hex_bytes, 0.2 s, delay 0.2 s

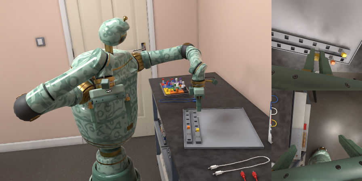R -113 402 849, 11 95 -28, -93 -1 -37, 110. L 269 579 1304, 0 100 -1, -11 -1 -99, 12. Base. Camera 702, -3 33 94, 100 9 0

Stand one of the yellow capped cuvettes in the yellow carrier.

80080080080080080000088B5487F77FA7F572EFFF800800800
